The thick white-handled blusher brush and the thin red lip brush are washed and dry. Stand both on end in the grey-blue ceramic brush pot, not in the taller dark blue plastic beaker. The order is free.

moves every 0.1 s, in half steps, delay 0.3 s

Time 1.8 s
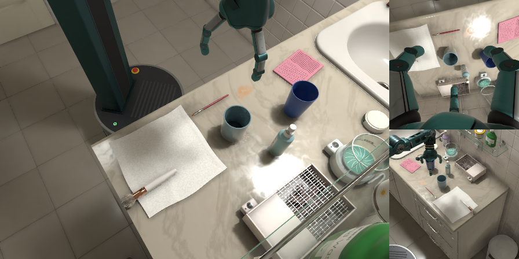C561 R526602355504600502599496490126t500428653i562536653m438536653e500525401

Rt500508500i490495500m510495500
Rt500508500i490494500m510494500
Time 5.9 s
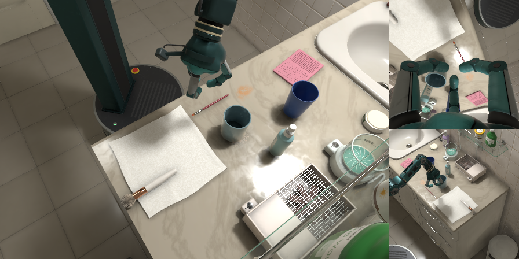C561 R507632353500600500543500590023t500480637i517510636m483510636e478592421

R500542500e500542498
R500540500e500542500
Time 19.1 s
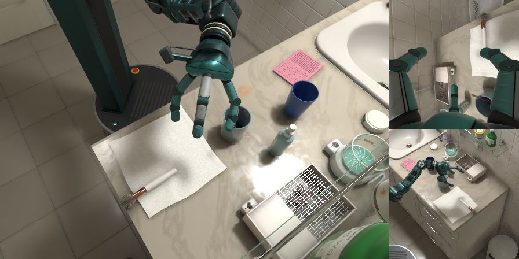C561 R501609313485571431518571568110t500434652i553531653m446531653e480607412

R412464452534510474500t500508500i490494500m510494500
R418472456532506476500t500509500i490494500m510494500
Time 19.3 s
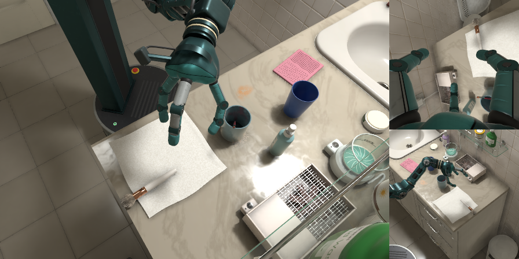C561 R493604308486580441531560574098t500439652i547527652m452528653e478599404

R428482462526502480500t500508500i490494500m510494500
R448498472518500484500t500511500i490494500m511494500
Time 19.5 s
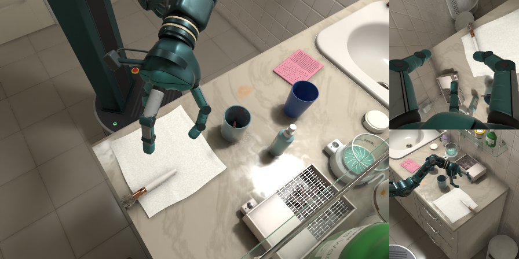C561 R486601304489586450538551578089t500442652i543525652m456525653e476594399

R468508482512500490500t500512500i489494500m511494500
R486508492t500512500i495497500m505497500
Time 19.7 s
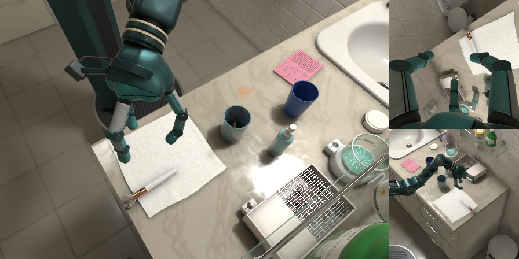C561 R476598299498593463544534583073t500449652i536521653m464521653e467581389

R496502498500500498500t500512500i495497500m505497500
Rt500512500i498499500
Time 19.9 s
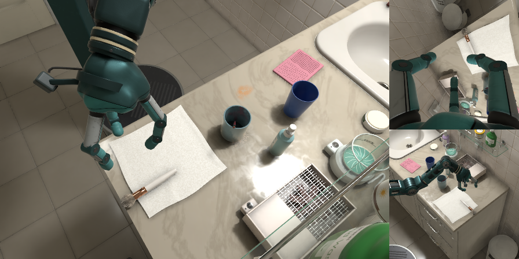C561 R472598297501595467546528584064t500453652i531518653m468518653e465579388

Rt500502499i494497498m506496498
R500500500t500501500i499500500m501499500
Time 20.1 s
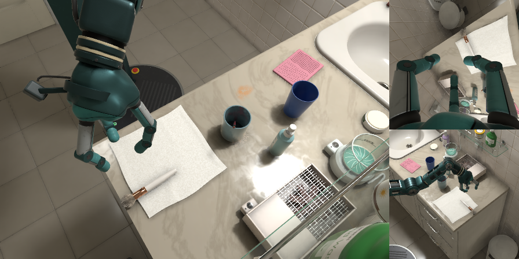C561 R470599296503595470546525585050t500461652i526515653m474515653e463577387

Rt500501500i499499500m501499500
R502506500t500506499i496498499m504498499e500506500
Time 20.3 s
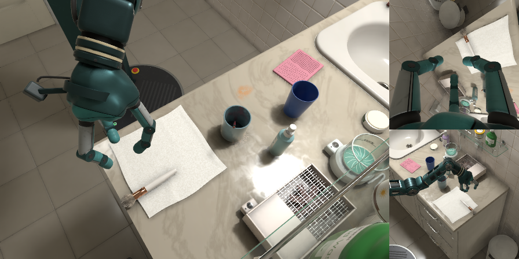C561 R470599296504595470546525585043t500468652i525514653m475514653e463577387

R500516500t500501500i501501500m499501500e500518500
R500530500t500502500e500530500
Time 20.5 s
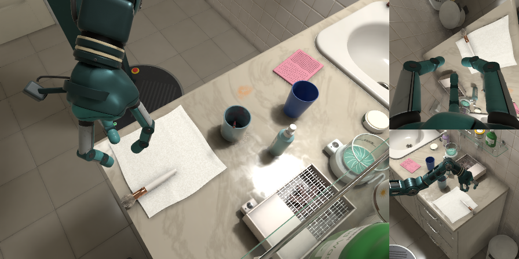C561 R470599296504595470546525585038t500468652i522513652m478513652e463577387

R500540500e500540500
R500550500e500548502
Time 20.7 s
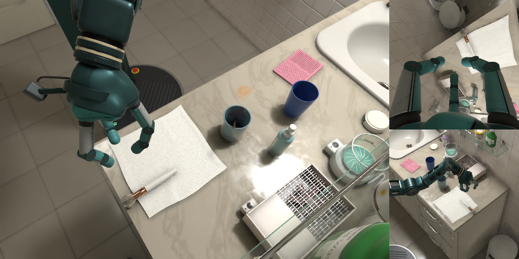C561 R470600296504595469546525585037t500471652i522513652m478513652e463577387

R500554500e500552502
R500552500e500550502
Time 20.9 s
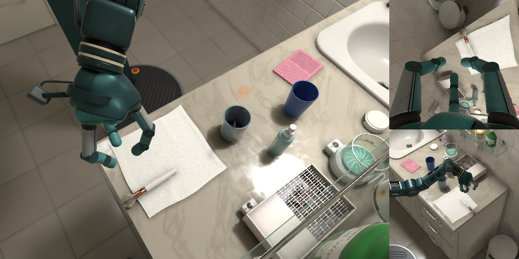C561 R470604296504595469546525585037t500472652i523513652m477513652e463583387

R500546502e500546500
R500544502e500544500
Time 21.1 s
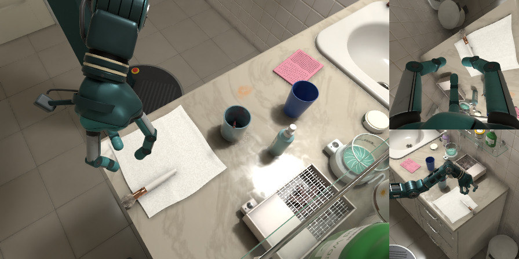C561 R470608296504595470546525585038t500473652i523513652m477513652e463585387

R500542500e500544500
R500544500e500544500
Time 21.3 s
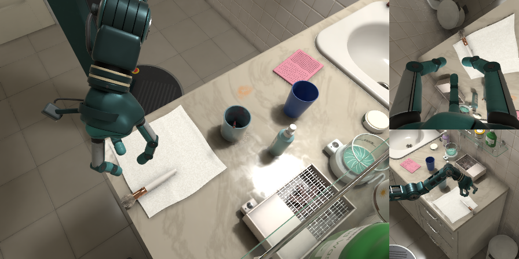C561 R470613296504595469546525585038t500473652i523514652m477514652e463591387

R500540500e500542500
R500540500e500542500
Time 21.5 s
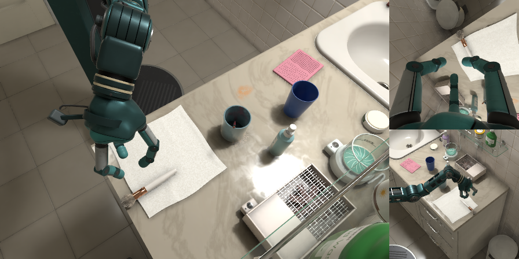C561 R470618296504595470546525585038t500473652i524514652m477514652e463595387

R500544500e500544500
R500544500e500544500
